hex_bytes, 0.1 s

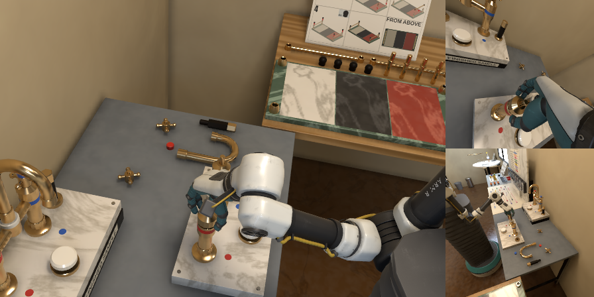R 34 777 620, 1 100 0, -67 1 74, 47, tips 15 16 124, 24 77 125, 6 78 125, -10 40 65, -21 38 59. Base. Camera 938, 6 69 73, 100 -8 0

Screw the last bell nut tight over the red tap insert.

7FF8097FD8007F6596833800800800800800800800800800800800800800800800800800800
